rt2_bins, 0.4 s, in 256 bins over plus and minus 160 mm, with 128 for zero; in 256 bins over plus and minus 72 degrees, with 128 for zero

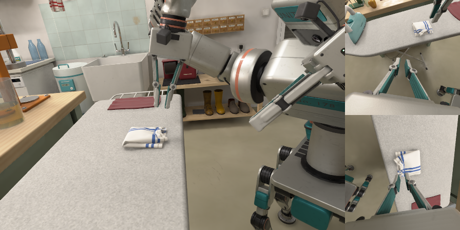R 608 -311 978, 19 -15 -97, 71 -66 24, 17. L 601 -40 992, 49 -54 -69, -86 -41 -29, 17. Camera 958 119 1176, -61 -69 -40, -72 69 -10

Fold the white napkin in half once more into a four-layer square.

0 132 121 122 131 132 132 225 128 128 128 128 128 128 225
